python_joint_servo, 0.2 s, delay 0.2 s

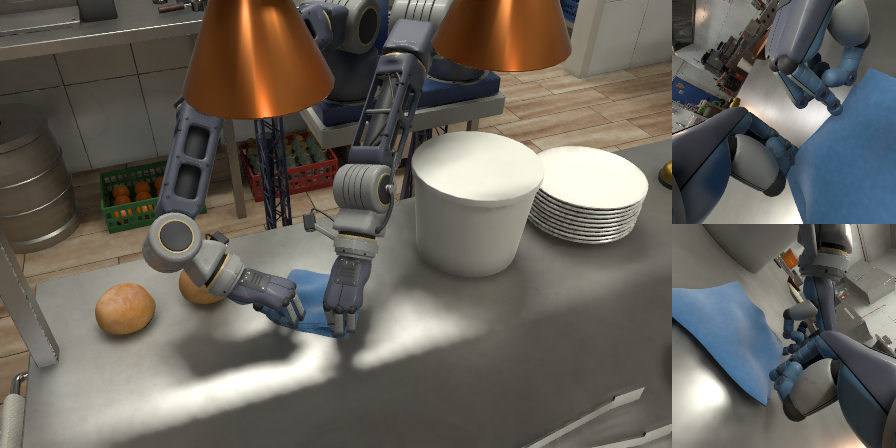R joints 54 80 33 47 22 71 -113, 752 -422 12, 15 27 -95, 48 82 31, 0, tips 17 37 67, 14 41 105, 5 37 62, -8 34 55. L joints -40 73 1 51 -20 14 25, 790 -362 12, 9 -7 -99, -83 55 -11, 0, tips 18 -37 68, 14 -40 105, 5 -36 62, -8 -34 56. Torso joints 598. Camera 1358 -541 677, -75 24 -61, 33 95 -3
right.servo_j([0.934, 1.398, 0.568, 0.815, 0.389, 1.247, -1.974])
right.gripper.move(0.000)
right.move_thumb(0.017, 0.037, 0.067)
right.move_index(0.014, 0.041, 0.105)
right.move_middle(0.005, 0.037, 0.062)
right.move_ring(-0.008, 0.034, 0.055)
left.servo_j([-0.695, 1.266, 0.016, 0.882, -0.357, 0.251, 0.428])
left.gripper.move(0.000)
left.move_thumb(0.018, -0.037, 0.068)
left.move_index(0.014, -0.040, 0.105)
left.move_middle(0.005, -0.036, 0.062)
left.move_ring(-0.008, -0.034, 0.056)
torso.move(0.598)

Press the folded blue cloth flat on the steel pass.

right.servo_j([0.935, 1.405, 0.566, 0.804, 0.387, 1.255, -1.974])
right.move_thumb(0.018, 0.037, 0.068)
right.move_index(0.013, 0.042, 0.105)
right.move_middle(0.005, 0.036, 0.063)
left.servo_j([-0.695, 1.275, 0.015, 0.879, -0.358, 0.254, 0.428])
left.move_index(0.013, -0.046, 0.106)
left.move_middle(0.005, -0.037, 0.062)
left.move_ring(-0.009, -0.034, 0.055)
